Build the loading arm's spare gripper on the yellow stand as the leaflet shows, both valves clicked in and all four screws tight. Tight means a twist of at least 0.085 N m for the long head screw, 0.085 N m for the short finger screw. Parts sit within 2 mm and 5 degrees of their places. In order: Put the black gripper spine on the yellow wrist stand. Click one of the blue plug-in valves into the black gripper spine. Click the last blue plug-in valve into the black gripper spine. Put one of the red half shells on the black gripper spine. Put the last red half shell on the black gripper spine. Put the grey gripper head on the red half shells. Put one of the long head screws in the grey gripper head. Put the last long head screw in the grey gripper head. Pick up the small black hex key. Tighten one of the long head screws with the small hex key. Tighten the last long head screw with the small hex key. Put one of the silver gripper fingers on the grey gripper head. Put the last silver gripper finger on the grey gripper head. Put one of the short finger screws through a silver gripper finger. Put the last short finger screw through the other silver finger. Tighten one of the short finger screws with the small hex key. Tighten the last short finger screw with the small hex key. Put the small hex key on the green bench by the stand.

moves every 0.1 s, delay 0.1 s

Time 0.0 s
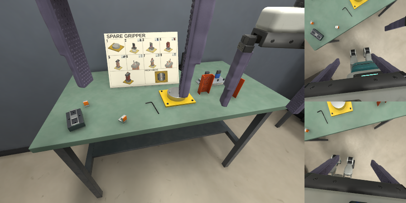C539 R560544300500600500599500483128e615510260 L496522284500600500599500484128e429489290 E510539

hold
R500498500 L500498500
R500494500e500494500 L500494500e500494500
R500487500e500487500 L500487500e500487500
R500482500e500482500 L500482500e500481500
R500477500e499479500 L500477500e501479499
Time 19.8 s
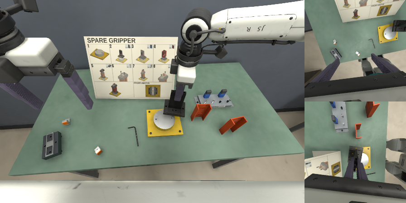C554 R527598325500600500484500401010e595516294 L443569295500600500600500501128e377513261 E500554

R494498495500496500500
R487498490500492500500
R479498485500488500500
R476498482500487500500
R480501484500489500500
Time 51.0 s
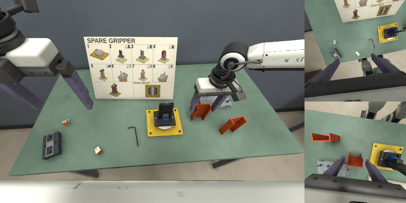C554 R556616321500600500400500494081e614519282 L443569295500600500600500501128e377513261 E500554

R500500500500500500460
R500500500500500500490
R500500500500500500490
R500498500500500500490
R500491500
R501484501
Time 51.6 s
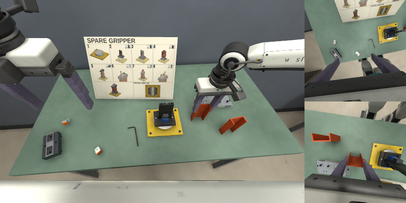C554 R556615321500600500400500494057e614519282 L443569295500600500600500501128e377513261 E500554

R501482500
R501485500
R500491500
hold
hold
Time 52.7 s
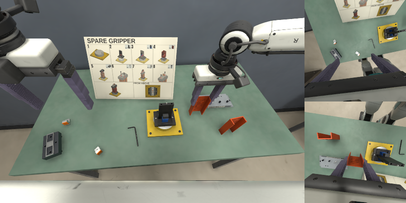C554 R550602323500600500400500493057e610512283 L443569295500600500600500501128e377513261 E500554

R460471508
R457474508
R455479508
R455492508
R459505507
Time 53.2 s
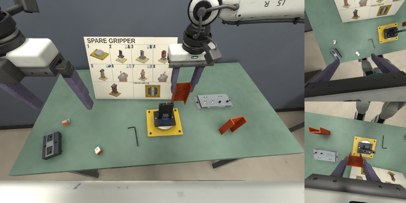C554 R527588327501600499400500493057e592506292 L443569295500600500600500501128e377513261 E500554

R474520505
R489528500501499501500
R498525490e500506502
R501516482
R500510484
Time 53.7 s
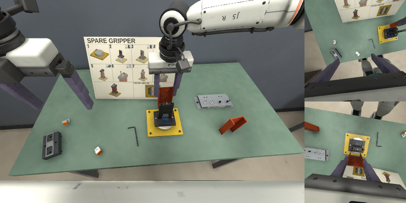C554 R515597327500600500400500492057e581510297 L443569295500600500600500501128e377513261 E500554

R500509490
R500506495
hold
hold
hold
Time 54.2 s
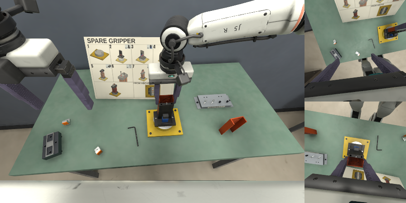C554 R515601322500600500400500492057e583510297 L443569295500600500600500501128e377513261 E500554

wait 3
R500500499
R500501497
R501502497
R501502499
R501502500
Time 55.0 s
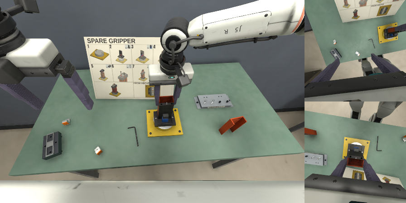C554 R515601321500600500400500492057e583510297 L443569295500600500600500501128e377513261 E500554

R500504501
R500505500
R501505500
R501505500
R500505500
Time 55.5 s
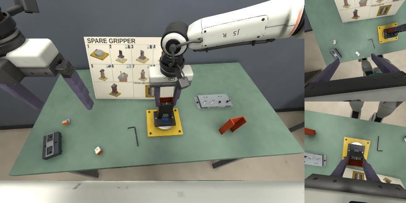C554 R516604321500600500400500492057e583512297 L443569295500600500600500501128e377513261 E500554

R500503500500500499500
R500500500500500500500
hold
hold
hold
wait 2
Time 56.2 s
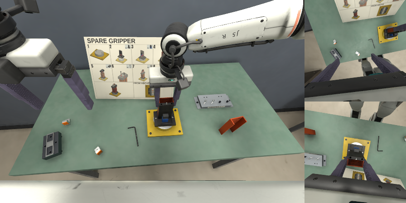C554 R516604321500600500400500492057e583512297 L443569295500600500600500501128e377513261 E500554

R500500500500500500517
R501500500
hold
hold
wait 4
R498490500
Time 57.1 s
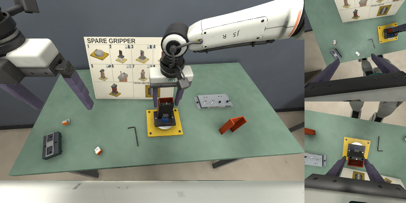C554 R516604321500600500400500492074e583512297 L443569295500600500600500501128e377513261 E500554

R498478500
R504470498
R514468496500499499503
R529478493
R541491490499498500505
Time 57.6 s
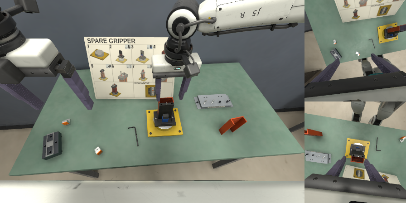C554 R520591320500600501400501492074e587506295 L443569295500600500600500501128e377513261 E500554

R548499489499497500500
R549502490
R549505490500498500500e540503473
R549509489500497499500
R548509488
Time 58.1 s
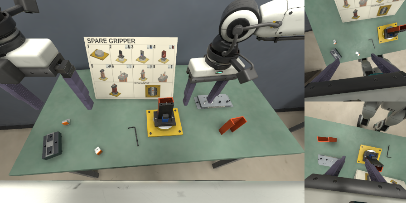C554 R546592314500600500401500487079e609507282 L443569295500600500600500501128e377513261 E500554

R548508488499498499503
R548509490499498500500
R549510490500498500504
R547510490500498499500
R543511491500498499500
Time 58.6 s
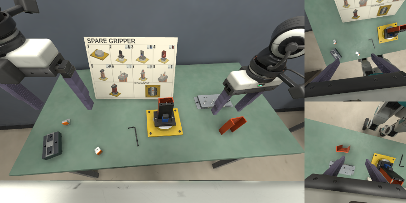C554 R572597309500600500401500483083e628515263 L443569295500600500600500501128e376513261 E500554

R536512494499498499500
R527513496
R516514498500499499500e504505491
R508513500e500501499
R503507501
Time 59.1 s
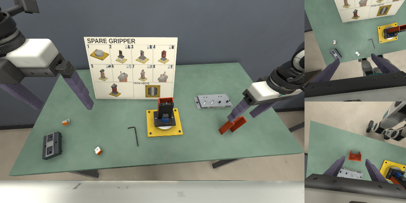C554 R587604306500600500402500480083e636522251 L443569295500600500600500501128e376513261 E500554

hold
hold
R500500500
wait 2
R500507500
R500515499500499500500e500508502
R499519499e500510503
